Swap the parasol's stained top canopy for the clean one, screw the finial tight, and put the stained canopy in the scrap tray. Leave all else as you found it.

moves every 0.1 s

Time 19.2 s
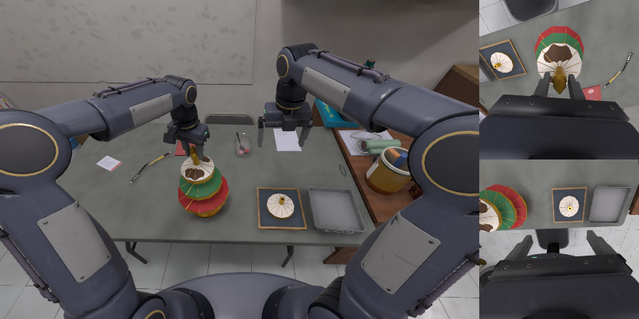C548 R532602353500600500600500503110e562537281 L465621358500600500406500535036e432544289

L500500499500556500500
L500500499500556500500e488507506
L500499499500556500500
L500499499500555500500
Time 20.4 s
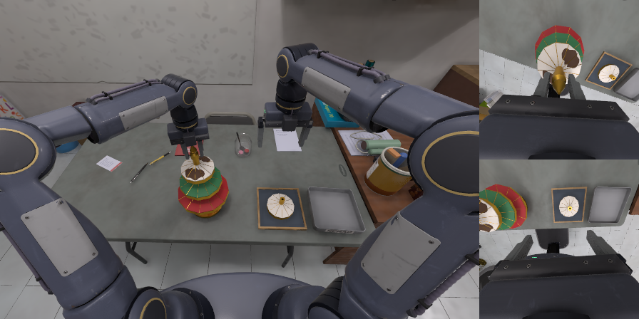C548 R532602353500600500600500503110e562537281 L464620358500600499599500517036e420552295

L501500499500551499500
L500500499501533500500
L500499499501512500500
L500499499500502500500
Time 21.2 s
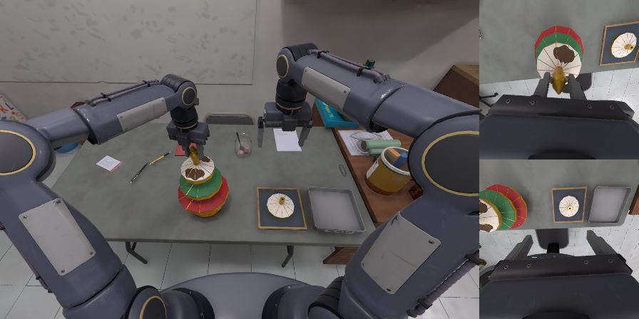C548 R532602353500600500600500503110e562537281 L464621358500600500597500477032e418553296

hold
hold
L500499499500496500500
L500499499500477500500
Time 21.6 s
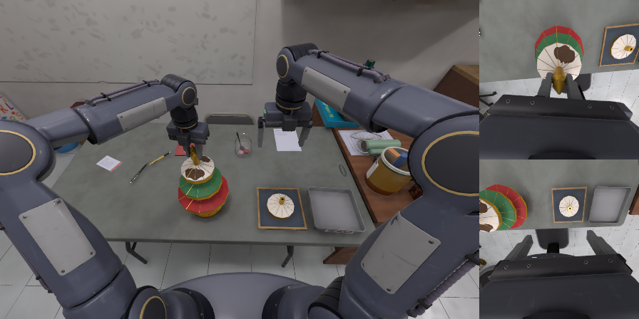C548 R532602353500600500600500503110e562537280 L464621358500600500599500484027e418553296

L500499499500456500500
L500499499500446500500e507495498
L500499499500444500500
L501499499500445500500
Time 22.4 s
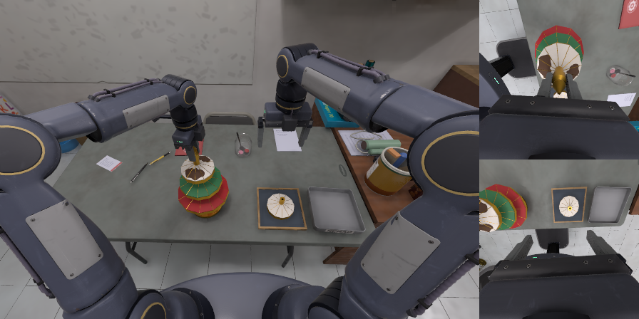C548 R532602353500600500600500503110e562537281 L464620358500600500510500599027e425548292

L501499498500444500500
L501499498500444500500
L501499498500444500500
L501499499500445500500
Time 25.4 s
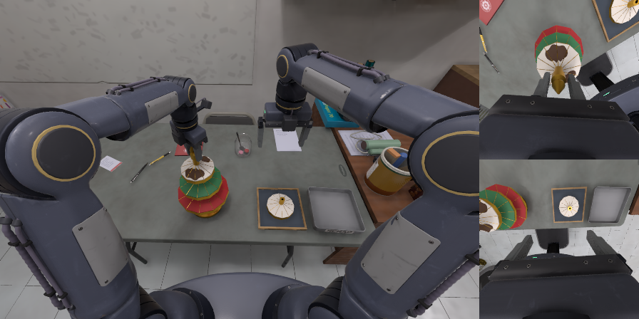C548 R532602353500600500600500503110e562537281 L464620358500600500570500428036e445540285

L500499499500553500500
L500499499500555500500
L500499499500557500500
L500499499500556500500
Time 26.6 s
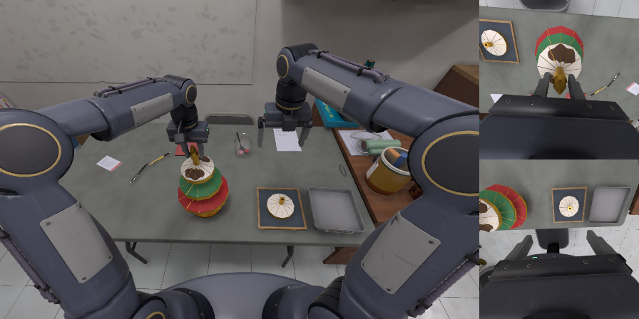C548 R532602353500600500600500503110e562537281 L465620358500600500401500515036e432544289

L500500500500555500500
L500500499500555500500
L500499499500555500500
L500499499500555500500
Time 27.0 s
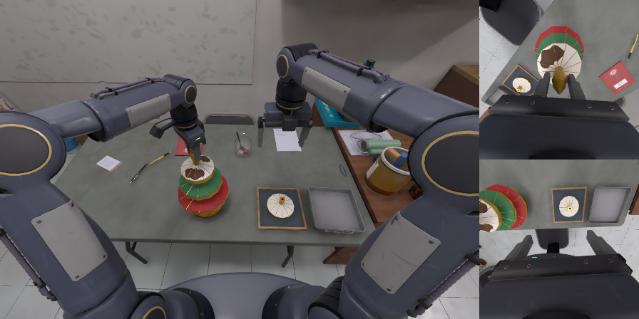C548 R532602353500600500600500503110e562537281 L465620358500600500444500583036e428546291

L500499499500556500500
L500500498500557500500
L500499499500556500500
L500499499500556500500
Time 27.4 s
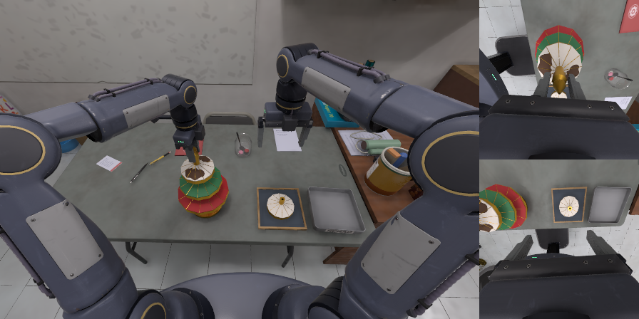C548 R532602353500600500600500503110e562537281 L464620358500600499525501597036e425548292

L500499499500556499500
L500500499500555499500
L501499499501555500500
L501499499501557500500
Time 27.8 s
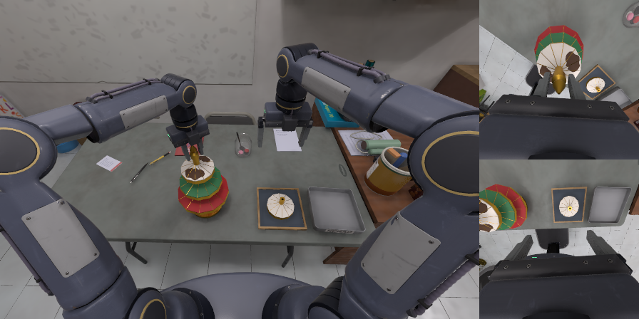C548 R532602353500600500600500503110e562537281 L464620358500600499583500556036e421551294

L500499499500555500500e489510507
L499500499500552500500
L500500499500532500500
hold
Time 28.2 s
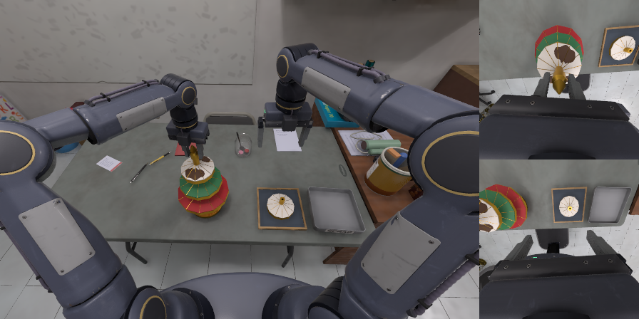C548 R532602353500600500600500503110e563537280 L464620358500600500598500479036e418554296

hold
L500499499500500500464
hold
L500500499
hold
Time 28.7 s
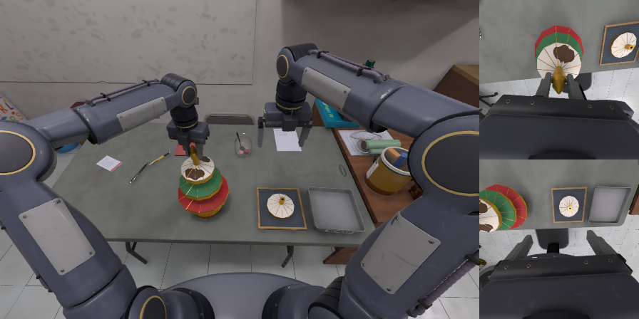C548 R532602353500600500600500503110e562537281 L464620358500600500598500478027e418554296

hold
hold
L501500499500496500500
L501500499500477500500
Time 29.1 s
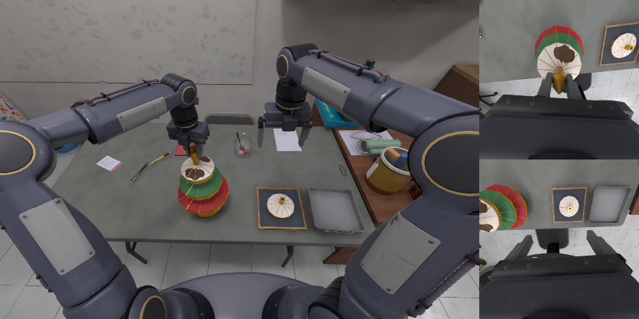C548 R532602353500600500600500503110e562537281 L464620358500600500598500480027e418554296

L501500499500456500500
L501500499500445500500
L501499499500444500500
L501499499500444500500
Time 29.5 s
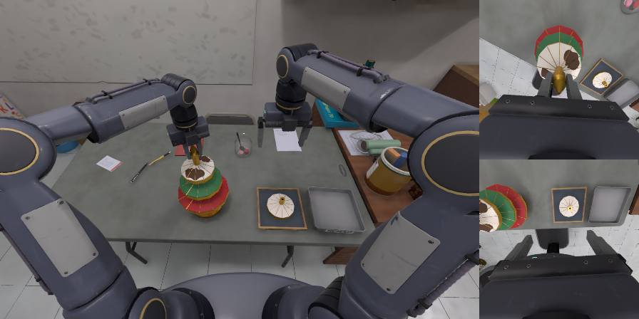C548 R532602353500600500600500503110e562537281 L464620358500600500586500551027e421551294

L501499499500445500500
L500499499500445500500
L500499499500445500500
L500499499500444500500
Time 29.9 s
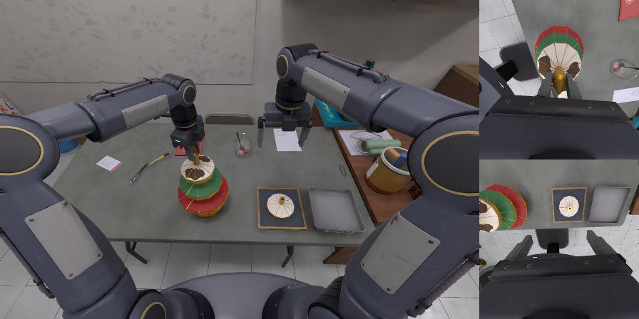C548 R532602353500600500600500503110e562537281 L464620358500600500520500598027e425548292

L501499499500445500500
L501499499500443500500
L501499499500445500500
L501499499500444500500
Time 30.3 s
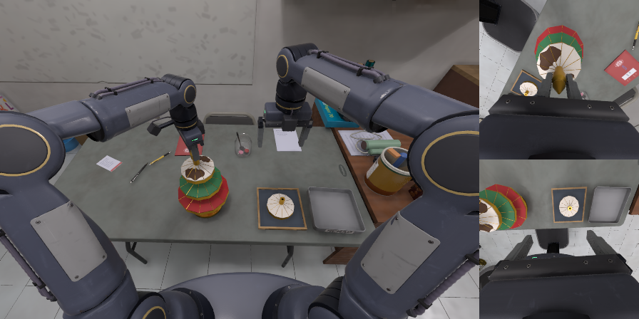C548 R532602353500600500600500503110e562537281 L464620358500600500441500580027e429545290

L501499499500445500500
L501499499499445500500e506498500
L501499499499444500500
L501499499500445500500
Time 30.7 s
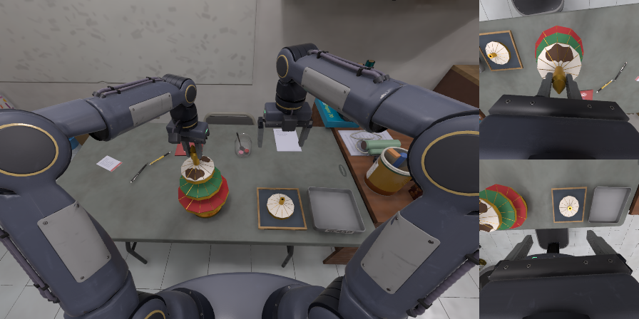C548 R532602353500600500600500503110e562537281 L465620358500600500400500509027e433544289

L501499499500445500500
L500499499500444500500
L500499499500445500500
L500499499500443500500
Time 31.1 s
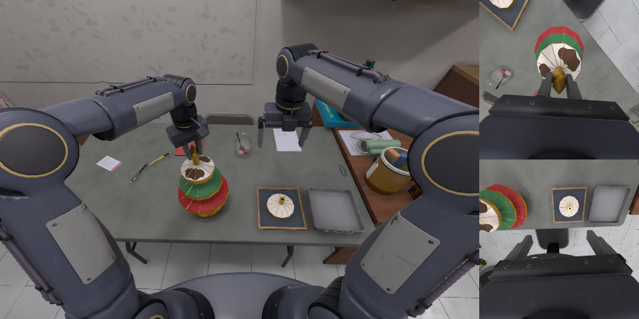C548 R532602353500600500600500503110e562537281 L464620359500600500425500433027e436542288

L500499499500444500500
L500499499500444500500
L500499499500444500500
L500499499500444500500
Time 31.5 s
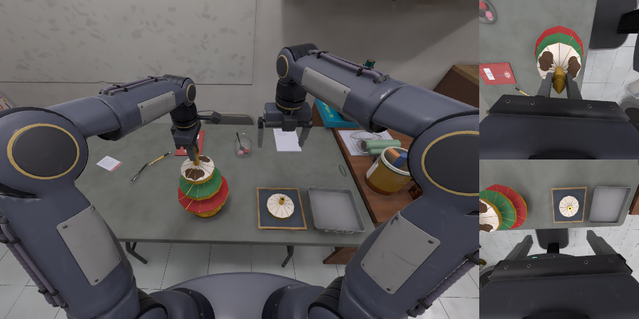C548 R532602353500600500600500503110e562537281 L464620359500600500500500400027e441541286

L500499499500444500500
L500499499500444500500
L500499499499449500500
L500499499499467500500
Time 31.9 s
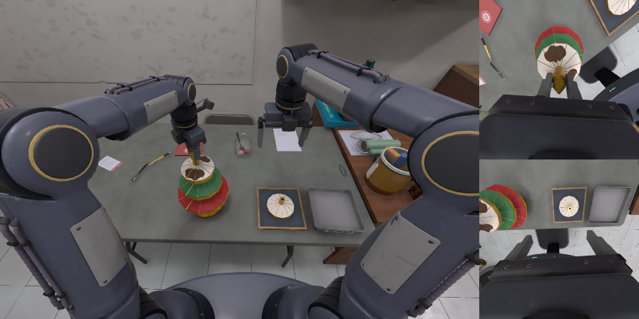C548 R532602353500600500600500503110e562537281 L464620359500600500573500432027e446540285

L500499499500489500500
L500499499500498500500
hold
hold
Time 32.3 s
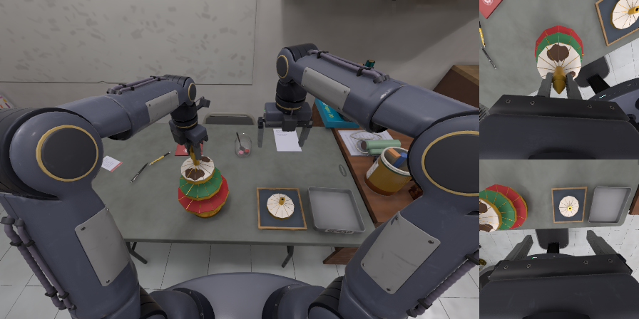C548 R532602353500600500600500503110e562537281 L464620359500600500580500440027e446540285

L500499499500500500515
L500499499500500500509
hold
hold
hold
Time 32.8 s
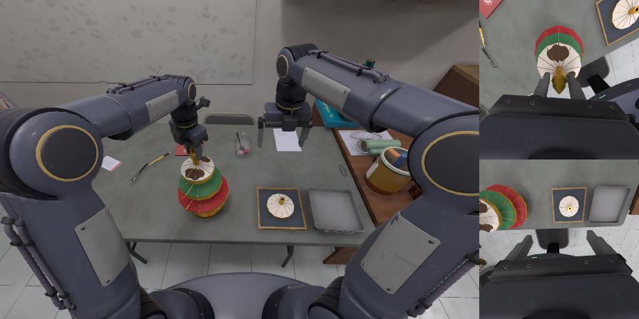C548 R532602353500600500600500503110e562537281 L464620359500600500580500440036e446540285

L500500498
L500500498500504500500
L500500499500524500500
L499500499500544500500
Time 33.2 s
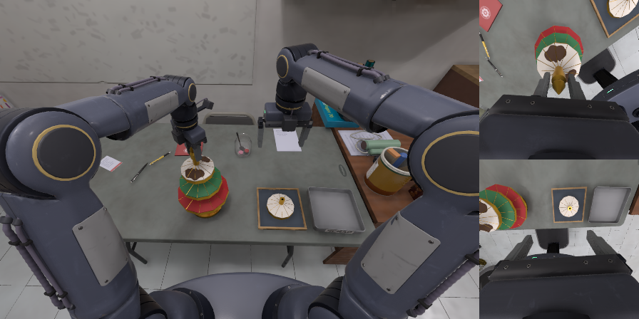C548 R532602353500600500600500503110e562537281 L464620359500600500570500428036e445540285

L499499499500553500500
L500499498500556500500
L501499499500557500500
L500500499500555500500e487505504
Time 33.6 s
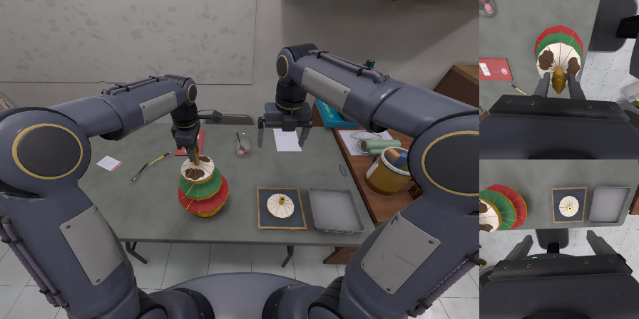C548 R532602353500600500600500503110e562537281 L464620359500600500496500400036e441541286

L500499499500557499500
L500499499500556499500
L500499499500556500500
L500500498500556500500
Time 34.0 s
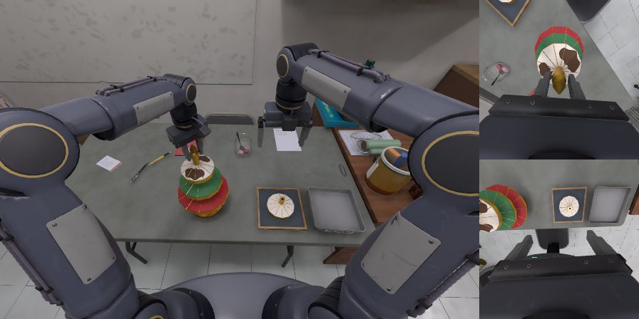C548 R532602353500600500600500503110e562537281 L464620359500600500417500445036e436542288

L500500499500556500500
L500499499500555500500
L501499499500556500500
L500499499500557500500
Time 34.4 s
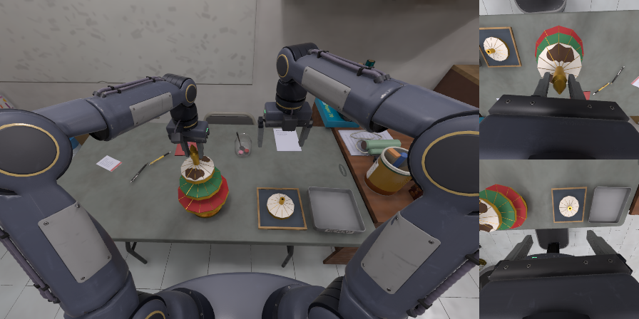C548 R532602353500600500600500503110e562537281 L465620358500600500403500525036e432544289

L500499499500557500500
L500500499500555500500
L500500499500556500500
L500499499500555500500
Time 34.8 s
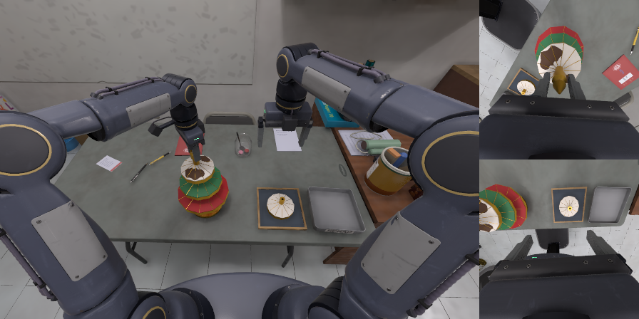C548 R532602353500600500600500503110e562537281 L464620358500600500453500588036e429545290

L501499499500556500500
L500499499500556500500
L500499499500556499500
L500499499500556499500e488508506
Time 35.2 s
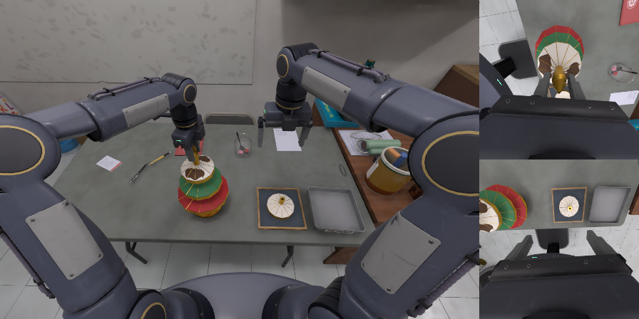C548 R532602353500600500600500503110e562537281 L464620358500600499534500594036e425548292

L500499499501556500500
L500499499500556500500
L501499498500555500500
L501499499500555500500
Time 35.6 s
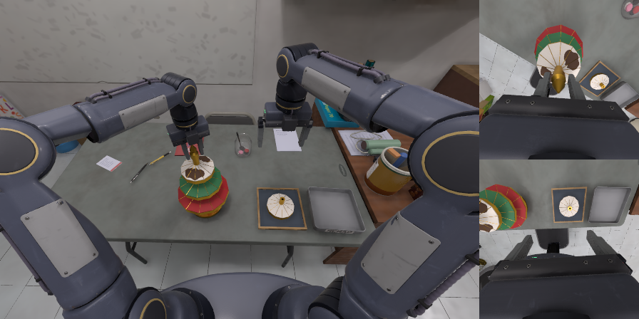C548 R532602353500600500600500503110e562537280 L464620358500600500593500538036e421551294

L500500499500556500500
L500500499500552500500
L500499499500532500500
L500499499500512500500
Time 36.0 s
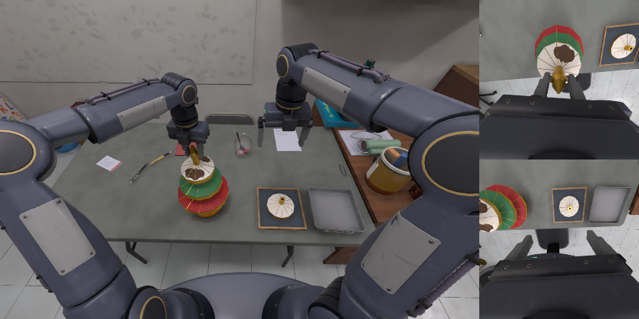C548 R532602353500600500600500503110e562537280 L464620358500600499598500478036e418553296

hold
L500500498500500500464
hold
L500499499
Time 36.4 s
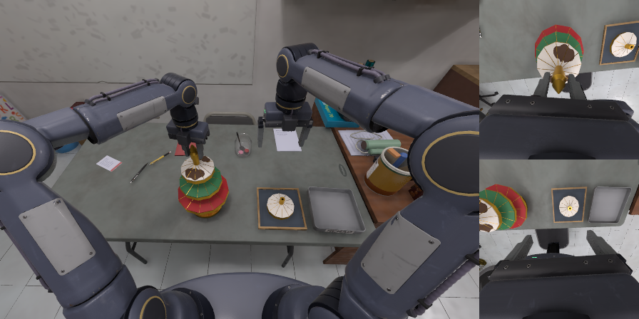C548 R532602353500600500600500503110e562537281 L464620358500600499598500478036e418554296

hold
hold
L501499499
L501499499501496500500
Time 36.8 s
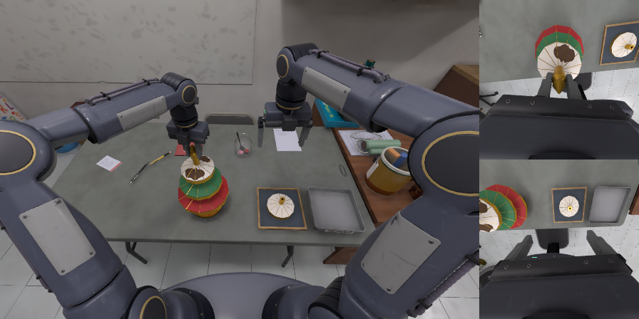C548 R532602353500600500600500503110e562537280 L464620358500600499598500478027e418554296

L501499499501477500500
L500499499500456500500
L500499499500445500500
L500499499500445500500
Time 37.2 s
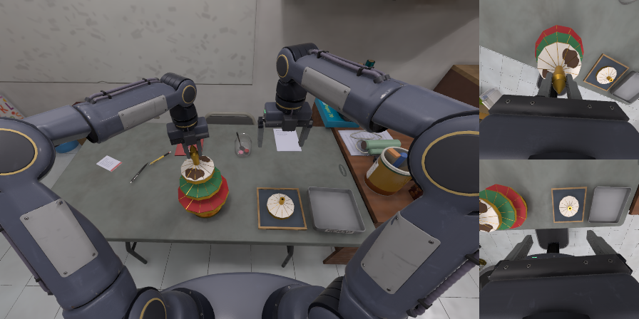C548 R532602353500600500600500503110e562537281 L464620358500600500591500541027e421551294

L500499499500444500500
L500499499500443500500
L500499499500445500500
L500499499500445500500e506497499
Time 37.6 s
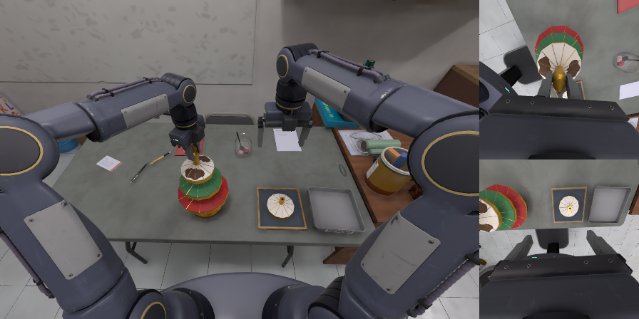C548 R532602353500600500600500503110e562537281 L464620358500600500530500596027e424548292

L501500499500445500500
L501500499500445500500
L501500499500444500500
L501500499500443500500
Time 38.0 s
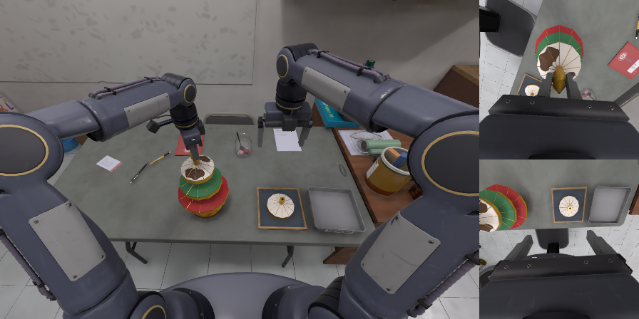C548 R532602353500600500600500503110e562537281 L465620358501600500449500586027e428546291

L501499499500444500500
L501499499500445500500
L501499499500444500500
L500499499500444500500
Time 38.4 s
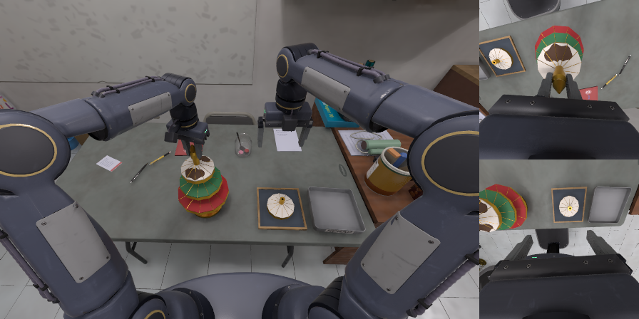C548 R532602353500600500600500503110e562537281 L465619359500600500402500521027e432544289

L501499499500445500500
L501499499499444500500
L501499499499445500500
L501500499500445500500
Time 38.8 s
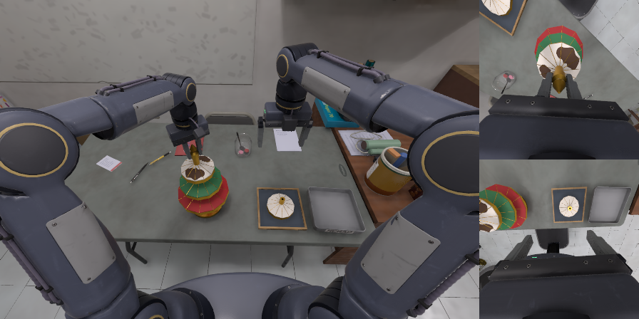C548 R532602353500600500600500503110e562537281 L464619359500600500419500441027e436542288

L501500498500444500500
L501499498500444500500
L501500499500444500500
L501500499500445500500
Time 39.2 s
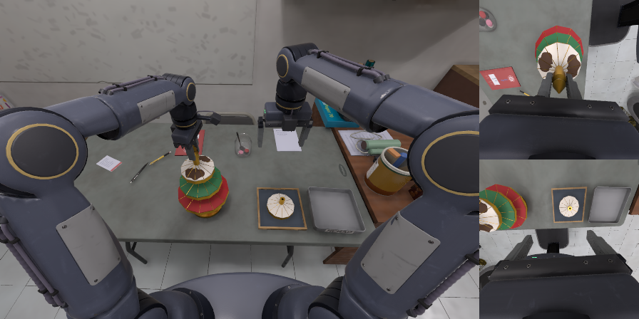C548 R532602353500600500600500503110e562537281 L464619359500600500480500402027e440541286

L501500499500445500500
L501500499500444500500
L501500499500445500500e508499500
L500500499500449500500
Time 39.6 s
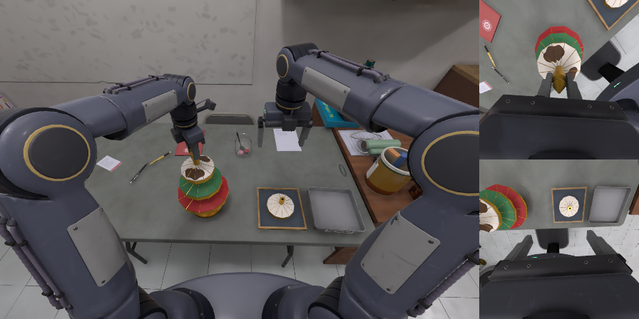C548 R532602353500600500600500503110e562537281 L464619359500600500566500425027e444540285

L500500499500468500500
L500500499500488500500
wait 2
L500500499500500500515
L500500499500500500509
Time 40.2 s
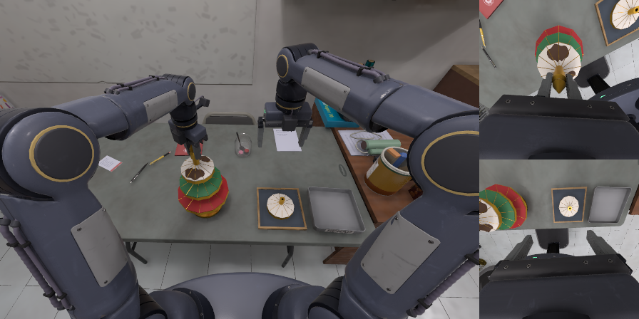C548 R532602353500600500600500503110e562537281 L464619359500600500580500440027e445540285

hold
hold
hold
hold
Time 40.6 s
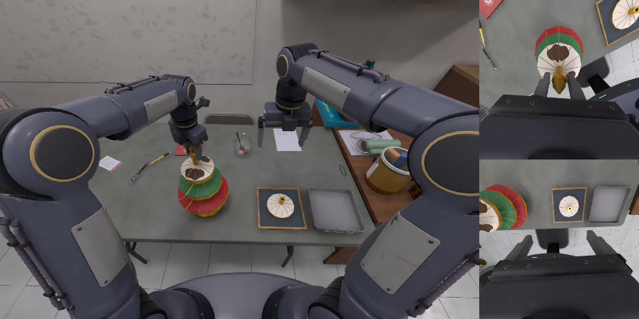C548 R532602353500600500600500503110e562537281 L464620359500600500580500440036e445540285

L500499499500504500500
L500499499500523500500
L500499499500544500500
L499499499500553500500
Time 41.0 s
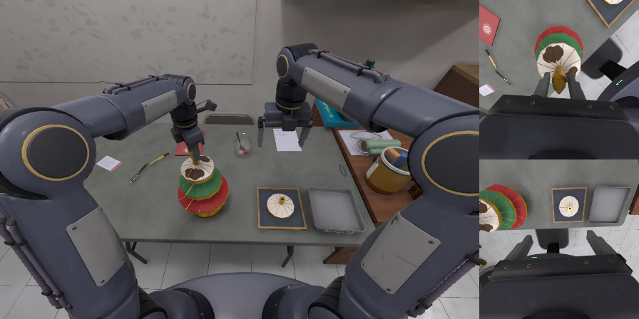C548 R532602353500600500600500503110e562537281 L464620359500600500546500411036e444540286

L500499499500556500500
L501499499500556500500
L500499499500556500500
L500499499500556500500
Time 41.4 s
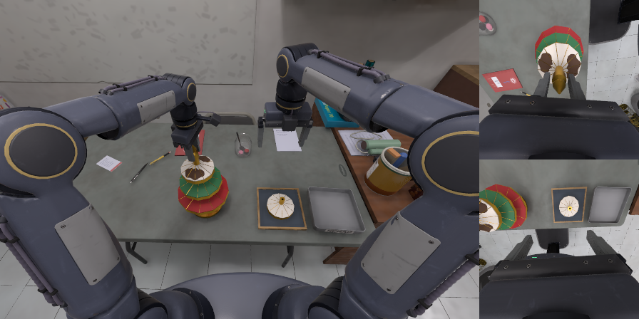C548 R532602353500600500600500503110e562537281 L464619359500600500465500406036e439541287

L500499498500556500500
L500499498500555500500
L500500499500556500500
L500500499500556500500
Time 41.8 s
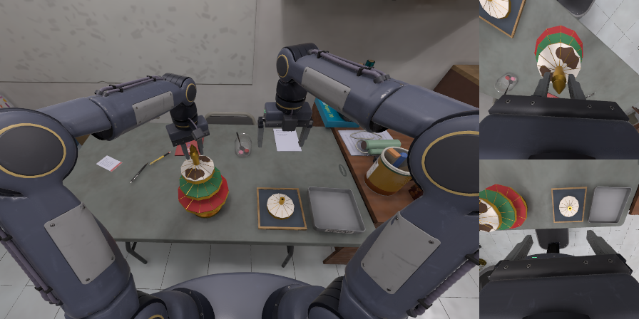C548 R532602353500600500600500503110e562537281 L464619359500600500407500463036e435542288

L500500499500555500500
L500499499500556500500
L500499499500556500500
L500500499500555500500
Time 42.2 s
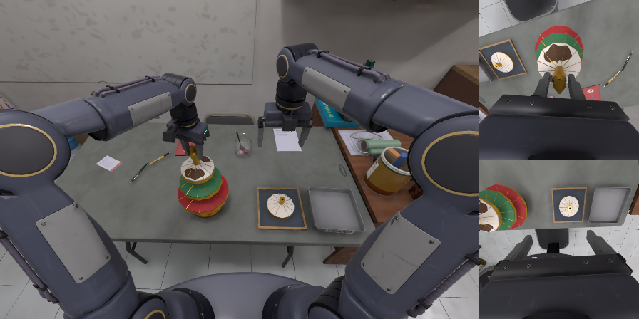C548 R532602353500600500600500503110e562537281 L465619358500600500406500535036e432544289

L500500499500555500500
L500499499500556500500e489507506
L500499499500556500500
L500500499500555500500
